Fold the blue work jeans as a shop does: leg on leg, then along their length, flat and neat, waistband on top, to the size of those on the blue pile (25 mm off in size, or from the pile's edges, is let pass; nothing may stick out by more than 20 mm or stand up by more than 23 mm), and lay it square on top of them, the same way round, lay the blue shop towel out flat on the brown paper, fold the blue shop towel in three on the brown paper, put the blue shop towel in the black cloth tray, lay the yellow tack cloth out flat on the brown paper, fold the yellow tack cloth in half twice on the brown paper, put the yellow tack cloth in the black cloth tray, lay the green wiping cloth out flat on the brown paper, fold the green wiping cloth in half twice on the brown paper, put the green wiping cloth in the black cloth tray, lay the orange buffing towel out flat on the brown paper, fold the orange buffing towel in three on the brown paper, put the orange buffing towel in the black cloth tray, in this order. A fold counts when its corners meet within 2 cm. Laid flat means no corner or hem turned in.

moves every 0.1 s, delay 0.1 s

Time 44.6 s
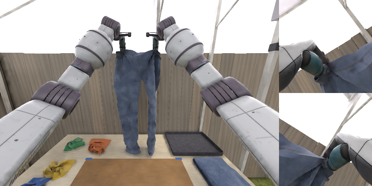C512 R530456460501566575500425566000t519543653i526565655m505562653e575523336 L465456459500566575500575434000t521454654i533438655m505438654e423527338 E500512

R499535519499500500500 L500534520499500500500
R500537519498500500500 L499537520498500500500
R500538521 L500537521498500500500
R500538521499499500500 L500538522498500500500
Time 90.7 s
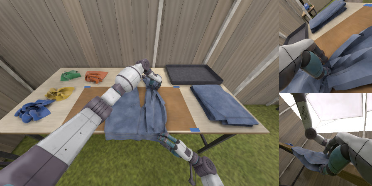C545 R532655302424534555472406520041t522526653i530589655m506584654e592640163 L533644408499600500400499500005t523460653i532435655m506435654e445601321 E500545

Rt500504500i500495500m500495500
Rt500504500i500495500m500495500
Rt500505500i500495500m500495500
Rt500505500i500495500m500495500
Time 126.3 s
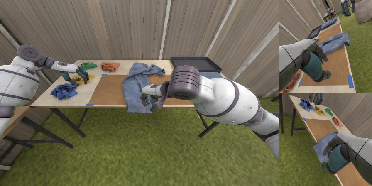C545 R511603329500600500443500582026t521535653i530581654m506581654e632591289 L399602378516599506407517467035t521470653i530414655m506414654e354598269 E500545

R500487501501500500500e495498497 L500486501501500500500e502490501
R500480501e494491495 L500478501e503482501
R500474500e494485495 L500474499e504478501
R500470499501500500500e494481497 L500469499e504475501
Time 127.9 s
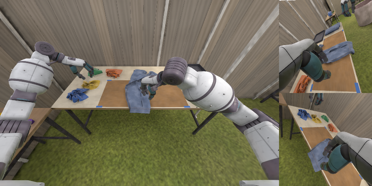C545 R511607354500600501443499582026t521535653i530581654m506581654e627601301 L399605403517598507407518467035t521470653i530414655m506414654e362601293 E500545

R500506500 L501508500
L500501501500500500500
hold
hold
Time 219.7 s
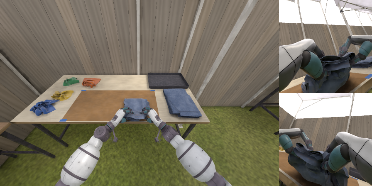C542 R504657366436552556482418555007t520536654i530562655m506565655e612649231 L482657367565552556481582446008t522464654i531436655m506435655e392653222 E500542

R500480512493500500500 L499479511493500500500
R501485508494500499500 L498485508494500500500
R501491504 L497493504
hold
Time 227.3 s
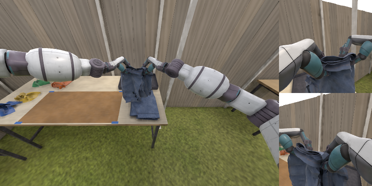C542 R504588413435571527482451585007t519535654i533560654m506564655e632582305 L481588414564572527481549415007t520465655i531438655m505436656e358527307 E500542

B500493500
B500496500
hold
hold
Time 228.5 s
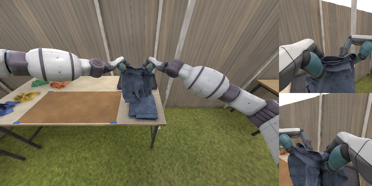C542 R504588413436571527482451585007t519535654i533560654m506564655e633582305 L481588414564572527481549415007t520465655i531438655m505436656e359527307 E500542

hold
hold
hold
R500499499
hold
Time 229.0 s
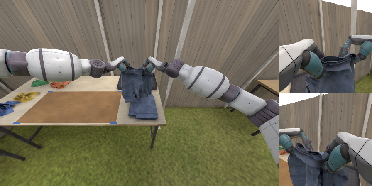C542 R504588413436571527482451585007t519535654i533560654m506564655e633582305 L481588414564572527481549415007t520465655i531438655m505436656e359527307 E500542

L499499500
hold
hold
hold
hold
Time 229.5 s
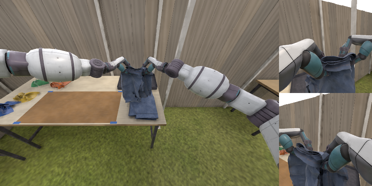C542 R504588413436571527482451585007t519535654i533560654m506564655e633582305 L481588414564572527481549415007t520465655i531438655m505436656e359527307 E500542

hold
hold
hold
hold
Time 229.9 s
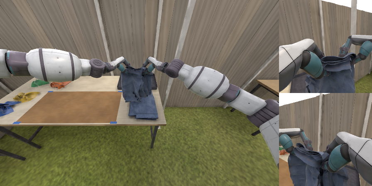C542 R504588413436571527482451585007t519535654i533560654m506564655e633582305 L481588414564572527481549415007t520465655i531438655m505436656e359527307 E500542

hold
hold
hold
hold
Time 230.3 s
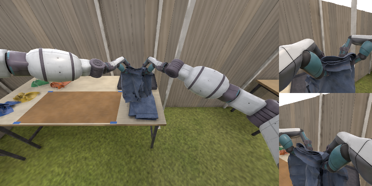C542 R504588413436571527482451585007t519535654i533560654m506564655e633582305 L481588414564572527481549415007t520465655i531438655m505436656e359527307 E500542

hold
hold
hold
hold
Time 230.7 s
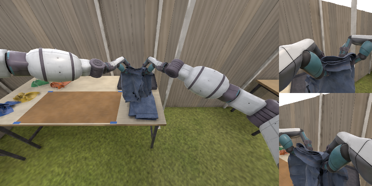C542 R504588413436571527482451585007t519535654i533560654m506564655e633582305 L481588414564572527481549415007t520465655i531438655m505436656e359527307 E500542

hold
R503497508 L503496508
R507495517501500500500 L506495516501500500500e511496511
R509495521 L507495521
R508498520501500500500 L507496520501500500500e514495512
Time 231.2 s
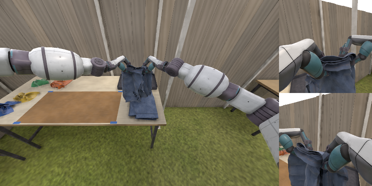C542 R506587417436571528482450585007t519535654i533560654m506564655e632581306 L483587418564571528481550415007t520465655i531438655m505436656e362526310 E500542

R508494520 L507493519
R508493519501500499500 L507492518e515494511
R508495518501500499500 L507496518501499500500e516496513
R508494520 L506495519e515496512
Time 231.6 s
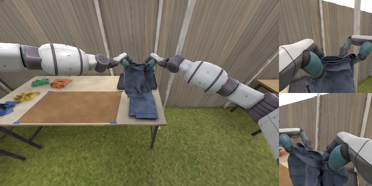C542 R509586426436571529482450584007t519535654i533560654m506564655e631576309 L486585427565571528481550416007t520465655i531438655m505436656e368525315 E500542

R508495520501500500500 L507496519501500500500e514498511
R508494520 L507494520502500500500
R508496520502500500500 L506495520e514501511
R507498520 L504497520
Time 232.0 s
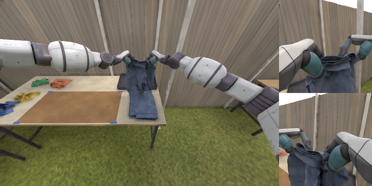C542 R512584435436571530482448584007t519535654i533560654m506564655e629571313 L489584435565570529481552416007t520465655i531438655m505436656e374525320 E500542

R506498520e493488509 L504497520502500500500
R506497520501500500500 L504497521
R506498521502500500500 L504498521
R507499521 L505498520501499500500
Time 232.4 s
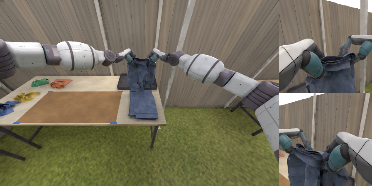C542 R515583444435570531482447583007t519535654i533560654m506564655e625567317 L492583445565570530481553417007t520465655i531437655m505436656e379530325 E500542

R507498520501500499500 L505497520502499500500
R506497518502500499500 L505497519
R504498510 L502499511
L500499503501500500500
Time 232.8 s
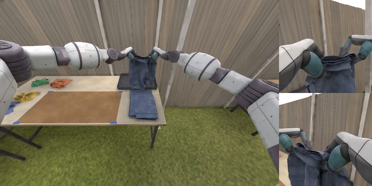C542 R517583454436570532481445582007t519535654i533560654m506564655e620568320 L494583454564570531482554418007t521464655i531437655m505436656e385535329 E500542

R501498499
R500498498
L499499498
hold
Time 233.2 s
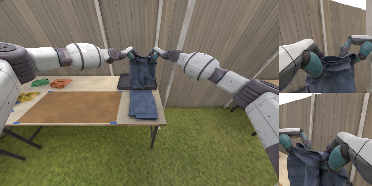C542 R518583455436570532482445581007t519535654i533560654m506564655e620568321 L494583455565569532482555418007t521464655i531437655m505436656e386537329 E500542

hold
hold
hold
hold
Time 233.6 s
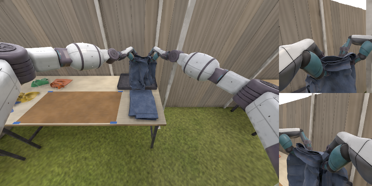C542 R518583455436570532482445582007t519535654i533560654m506564655e620568321 L494583455565569532482555418007t521464655i531437655m505436656e385537329 E500542

hold
hold
hold
hold
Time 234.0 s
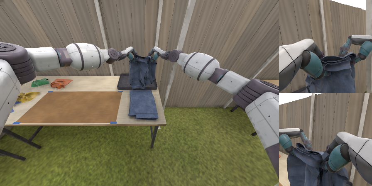C542 R518583455436570532482445582007t519535654i533560654m506564655e620568321 L494583455565569532482555418007t521464655i531437655m505436656e385537329 E500542

hold
hold
hold
hold
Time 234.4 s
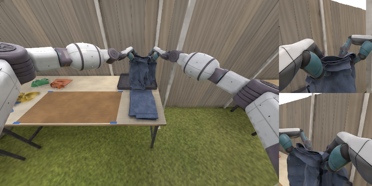C542 R518583455436570532482445582007t519535654i533560654m506564655e620568321 L494583455565569532482555418007t521464655i531437655m505436656e385537329 E500542

hold
hold
hold
hold
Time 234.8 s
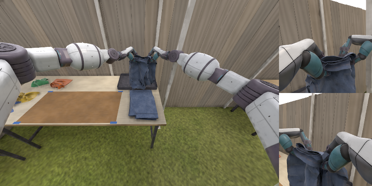C542 R518583455436570532482445582007t519535654i533560654m506564655e620568321 L494583455565569532482555418007t521464655i531437655m505436656e385537329 E500542

hold
hold
hold
hold
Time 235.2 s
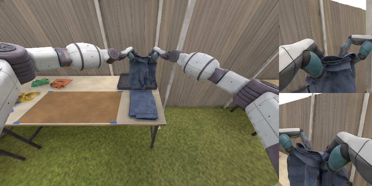C542 R518583455436570532482445582007t519535654i533560654m506564655e620568321 L494583455565569532482555418007t521464655i531437655m505436656e385537329 E500542

hold
hold
R500503504 L499502504
R500508509 L499507509
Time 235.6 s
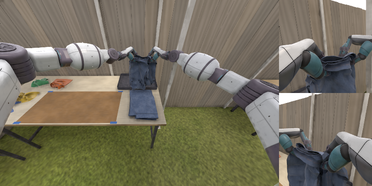C542 R518583455436570532482445582007t519535654i533560654m506564655e620568321 L494583455565569532482555418007t521464655i531437655m505436656e385537329 E500542

R499511512 L498510512
R499510512 L498509512
R499508510 L498507510
R500510505e492507503 L499509505
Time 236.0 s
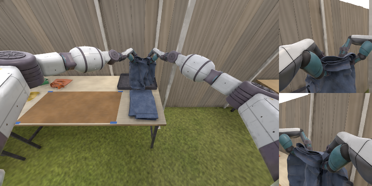C542 R517587459436570532482445582007t519535654i533560654m506564655e615573323 L494587459564570532482554418007t521464655i531437655m505436656e388545331 E500542

R500511500501500500500 L499511500501500500500
R501511496 L500511496
R501513494501500500500 L500513494501500500500
R501514493 L500513492502500500500
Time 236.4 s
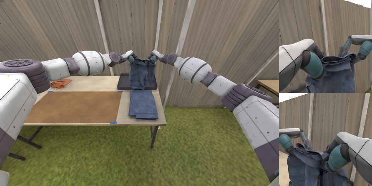C542 R517592461436569533482445581007t519535654i533560654m506564655e613576323 L494593461564569532481555419007t521464655i531437655m505436656e389552331 E500542

R501513489501500500500 L499513489
R500513484e512503491 L499513485
R500513481501499500500 L500513481
R501513479e515500490 L500513480501500500500
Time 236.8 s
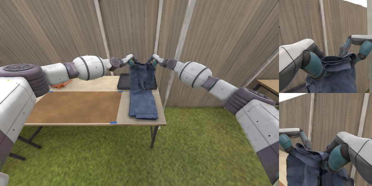C542 R517599456436569534482444581007t519535654i533560654m506565655e616579320 L494599456564569534482556419007t521464655i531437655m505436656e386555329 E500542

R501514479501500500500 L500513480
R501514479 L499513480
R500514478e511508487 L499513479501500500500e489505492
R500516477501499500500e509522484 L499516477
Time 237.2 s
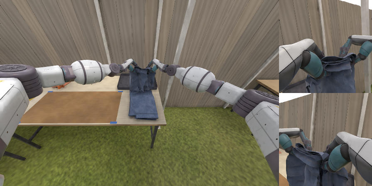C542 R517605448436568535482442580007t520535654i533560654m506565655e623578316 L494605448564568535482557420007t521464655i531437655m505436656e381554327 E500542

R499518476502499500500 L499518476502500500500
R500520475502500499500 L500519476502501500500
R500519475502500500500 L500519476502501500500
R500520475502499500500 L500519476502501500500
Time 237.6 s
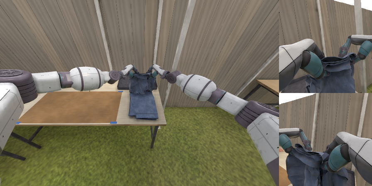C542 R517613438436568536482441578007t520535654i533560654m506565655e626591307 L494613438564567536482559422007t521464655i531437655m505436656e376558323 E500542

R500520475502499500500 L500519476502500500500
R499519475503500500500 L499519476502500500500
R500520476503500500500 L499520476502501500500
R500520476 L500520476502501500500
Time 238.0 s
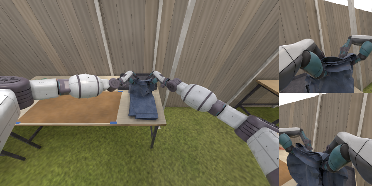C542 R517622428436566539482438576007t520535654i533560654m506565655e627604297 L494622428564566539482562424007t521464655i531437655m505436656e372563319 E500542

R500519477502499500500 L500520476502500500500
R500521476503499500500 L500521476502500499500
R501521477503500501500 L500521476503501499500
R501520477503500501500 L500520477503501500500
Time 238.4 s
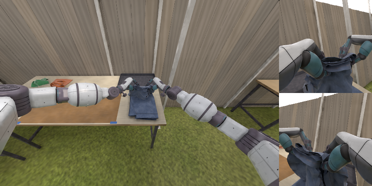C542 R517632418436565541481436574007t520535654i533560654m506565656e628614287 L494631418564565541482564426007t521464655i531437655m505436656e369570315 E500542

R501519479504500500500 L500518479504500500500
R500518480504499500500 L500518481504500500500e498514493
R500520480504499500500 L500520481504500500500
R501518481505500500500 L500519481504501500500
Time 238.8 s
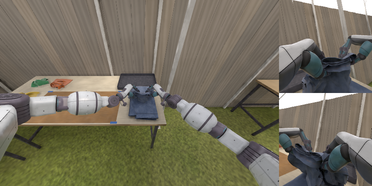C542 R517641408436563544482432571007t520535654i533560654m506565656e627622277 L494640409564563544482568429007t521464655i531437655m505436656e367577311 E500542

R500520481505500500500 L500520480504501500500
R500518481505500500500 L500518481505500499500
R501518481504500500500 L500518482505500499500
R501519481504499500500 L500519482504500500500e501512495
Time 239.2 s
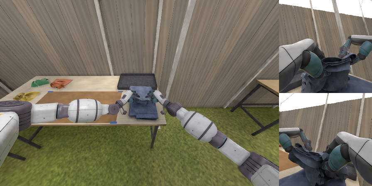C542 R517649401436559549482427566007t520535654i533560654m506565656e626629268 L494649401564560548482573434007t521464655i531437655m505436656e366584308 E500542

R501517483505499500500 L500517483504500500500
R501516485504500500500 L500516485504500500500
R500515486504500500500 L500516486504500500500
R500513487505500500500 L500513487505501500500
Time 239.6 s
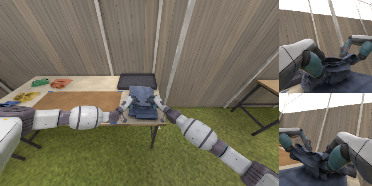C542 R518657393436556552482423561007t520536654i533560654m506565656e625633260 L494657393564556552482577439007t521464655i531437655m505436656e367590305 E500542

R500513487504499500500 L500513488505501500500
R500514487504499500500 L500513487504500500500
R501514487505500500500 L500513487504500500500e503509498
R500513488504500500500 L500513488504500500500
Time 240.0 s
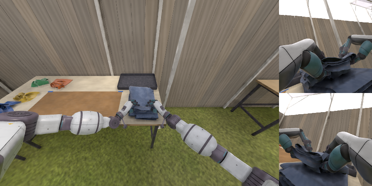C542 R518663388436553556481419556007t520536654i533560654m506565656e625635256 L494662388564553556482581445007t521464655i531437655m505435657e368595303 E500542

R500507493 L500507493
L500502497
hold
R501500499
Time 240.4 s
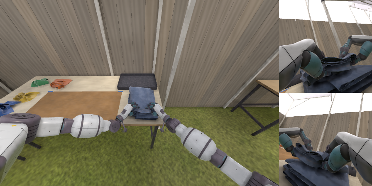C542 R517666385436551558482417552007t520536654i533560654m506565656e624637253 L494665385564550558482583448007t521464655i531437655m505435657e369597303 E500542

hold
R500499499501499500500 L500499499500500500500
R500499498502498500500 L500500496501499500500
R501500497502497500500 L500501494501498500500
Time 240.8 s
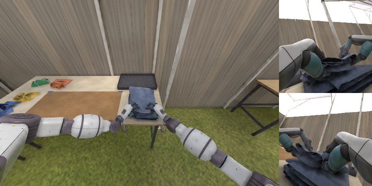C542 R517666385435550558481416552007t520536654i533560654m506565656e624637253 L494666385564550558482584448007t521464655i531437655m505435657e369598302 E500542

R501500496502497500500 L501501492502497500500
R501500496502496500500 L501500492502497500500
L500500495501498500500
L500499498
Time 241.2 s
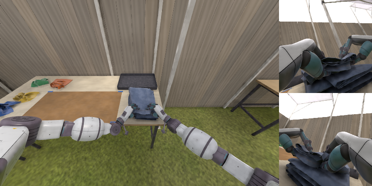C542 R518666383433548556479415548007t520536654i533560654m506565656e626634255 L494666382561548562484585450007t521464655i531437655m505435657e369600301 E500542

hold
hold
Ri495484493
Rt503525492i496492496m500496496 Lt503475492i498510495m501506495
Rt502509497i496509500m499510499 Lt501492496i499493499m501490499
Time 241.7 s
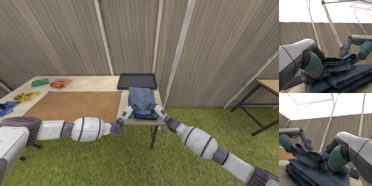C542 R518666383433548556479415548007t520536654i534560654m506565656e627633256 L494666382561548563484585450007t521464655i531437655m505435657e369601300 E500542

Rt501498498i495521501m500514499 Lt501503498i499483500m501484499
Rt502495499i498516499m500513499 Lt501506499i500482499m501487499
Rt501492500i498519499m500514499 Lt501508500i500484499m501487498
Rt501495500i498510499m500507500 Li500491499m500494498
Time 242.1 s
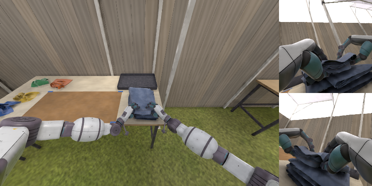C542 R518666383433548556479415548022t521535653i531576655m506578655e627633256 L494666382561548563484585450024t521465653i530422655m506420656e369601300 E500542

Rt501497500i499505500m500503500 Lt500503500i500498500m500498499
Ri500499500 Li500502500
Rm500499500
hold
Lt500499500
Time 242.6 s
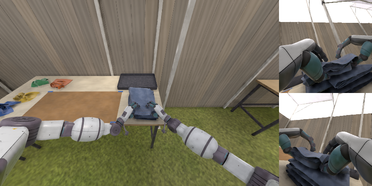C542 R518666383433548556479415548033t522531653i529584654m506584654e627633256 L494666382561548563484585450034t521470653i530416654m506415654e369600300 E500542

Rt500500501
Lt500498501
hold
R500500499
L501499499t500498500
Rt500500501
Rt500500501
Rt500501500
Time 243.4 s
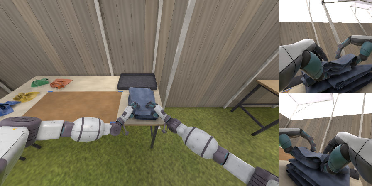C542 R518666383433548556479415548033t521531654i529584654m506584654e627633256 L494666382561548563484585450033t521469654i530416654m506415654e369601300 E500542

hold
R502500498t500500499 L499500497
R506499494 L498500491t501498499
R510499490 L497500487
R511500488 L496500486e495498495
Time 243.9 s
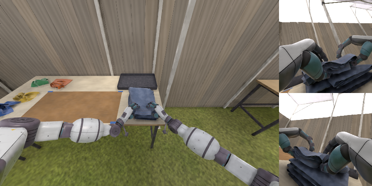C542 R519666381433548556479415548033t521531653i529584654m506584654e628632255 L494666379561548563484585450032t521467653i530416654m506415654e368601299 E500542

R511499489 L496500486
R511499490 L496500486
R511502489 L495502486t500501500
R511500489 L495500486
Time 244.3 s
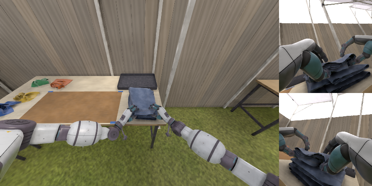C542 R524666376433548556479415548033t521531653i529584654m506584654e632630251 L492666373561548563484585450031t522467653i530416654m506415654e365600297 E500542

R512498487 L494499485
R515498484t500501499 L493499483t500498500e492496493
R516498483 L492498483t500495499i500502500m500501500
R515499482t500501500 L491498484t500494499
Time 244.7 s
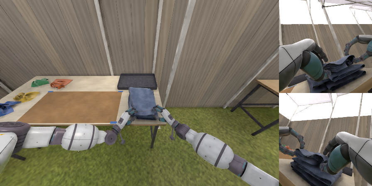C542 R530665370433548556479415548032t521532653i529584654m506584654e637627245 L489666367561548563484585450031t522467653i530416654m506415654e362600293 E500542

R515499483t500502500 L491499483t500502500i500500501
R516498483t500505500i500497500m500498500 L491498483
R512498487t500499500i500501500m500499500 L493498487t500505501i500499500
R506500494i501500500 L497500494
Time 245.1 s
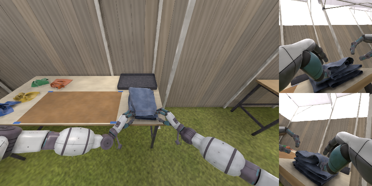C542 R537665363433549556479415548028t522535653i529583654m506584654e643622239 L485665359561548563484585450030t522467653i530416655m506416654e357598289 E500542

Ri500501500m500501500
hold
L500500500
hold
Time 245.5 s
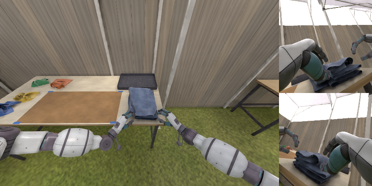C542 R538665362433548556479415548032t521532653i530584654m506584654e644621237 L484665359561548563484585450032t521468653i530416654m506416654e356598287 E500542

hold
L500500499
hold
hold
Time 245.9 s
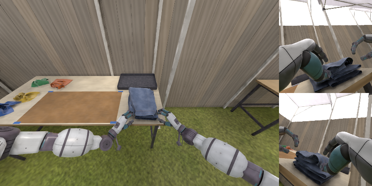C542 R538665362433548556479415548032t521532653i529584654m506584654e644621238 L484665358561548563484585450032t521468653i530416654m506416654e356598288 E500542

R493499500500505500500
R486499500500510500500
R483499499500512500500 L499500499
R484498500501512500500
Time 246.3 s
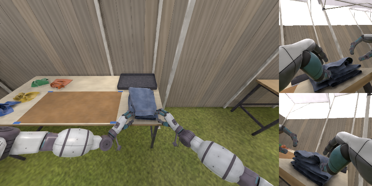C542 R534665362438548562483415550032t521532653i529584654m506584654e639627232 L484665358561548563484585450032t521468653i530416654m506416654e356598287 E500542

R484499501500512500500
R484499501500512500500
R484499501500512500500
R484499501500512500500
